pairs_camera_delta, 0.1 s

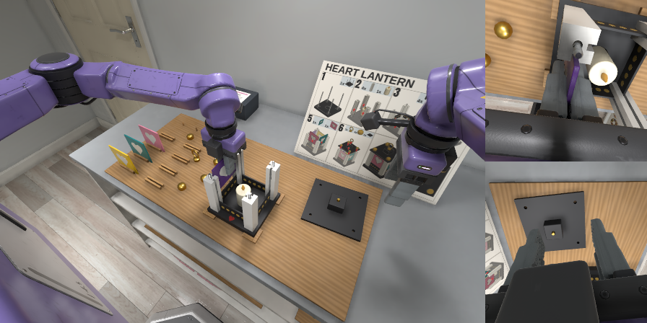R 303 51 467, 5 69 72, -38 68 -62, 55. L -40 16 613, 5 69 73, 84 36 -40, 7. Base. Camera 580, -5 -69 -73

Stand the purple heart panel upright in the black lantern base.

R: position x=+0 y=+0 z=+0 | L: position x=+1 y=+13 z=+13 rotation rx=+0.0 ry=+0.1 rz=-0.1 grip=-7 | base forward=+0 left=+0 turn_left=+0.0
